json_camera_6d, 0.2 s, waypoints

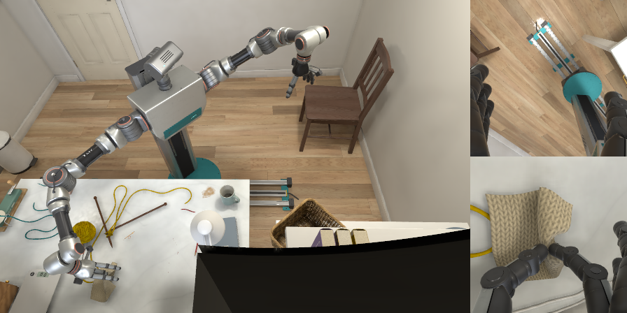R -598 536 1217, 37 54 75, 93 -21 -30, 0, tips 0 -10 146, 23 78 145, 0 7 148, -23 84 143. L 301 -329 1275, 6 59 81, -72 58 -37, 126, tips 0 76 145, 23 -74 147, 0 -74 147, -23 -74 147. Base. Camera 1335, -6 -59 -81
{"right": {"position": [-0.598, 0.536, 1.217], "rotation": [0.006, -0.812, 0.584, 0.929, -0.211, -0.303], "gripper": 0.000, "thumb": [0.000, -0.010, 0.146], "index": [0.023, 0.078, 0.145], "middle": [0.000, 0.007, 0.148], "ring": [-0.023, 0.084, 0.143]}, "left": {"position": [0.301, -0.329, 1.275], "rotation": [0.689, 0.561, -0.458, -0.722, 0.583, -0.373], "gripper": 0.126, "thumb": [0.000, 0.076, 0.145], "index": [0.023, -0.074, 0.147], "middle": [0.000, -0.074, 0.147], "ring": [-0.023, -0.074, 0.147]}, "base": [0.000, 0.000, 0.000]}

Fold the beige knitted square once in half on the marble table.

{"right": {"position": [-0.625, 0.544, 1.231], "rotation": [0.007, -0.812, 0.584, 0.877, -0.275, -0.394], "gripper": 0.000, "thumb": [0.000, 0.001, 0.141], "index": [0.023, 0.078, 0.145], "middle": [0.000, -0.011, 0.139], "ring": [-0.023, 0.083, 0.143]}, "left": {"position": [0.301, -0.329, 1.275], "rotation": [0.689, 0.562, -0.458, -0.722, 0.583, -0.372], "gripper": 0.126, "thumb": [0.000, 0.076, 0.145], "index": [0.023, -0.074, 0.147], "middle": [0.000, -0.074, 0.147], "ring": [-0.023, -0.074, 0.147]}, "base": [0.000, 0.000, 0.000]}
